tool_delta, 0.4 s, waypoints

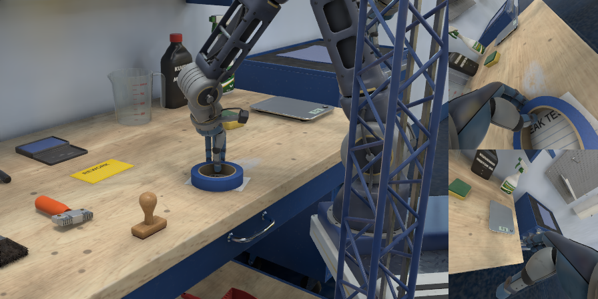R 360 230 1353, 0 100 0, -12 0 99, 81, tips 13 -10 103, 18 89 104, 3 90 105, -11 90 102. L -11 448 1125, 5 99 -13, -14 -12 -98, 13, tips 13 -24 105, 17 -51 105, 4 -48 106, -11 -44 102. Camera 469, 0 34 94, 100 0 0

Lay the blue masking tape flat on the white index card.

R500500500500500500500 L501503477500500500535t500520499i500479500m500477499r500477501
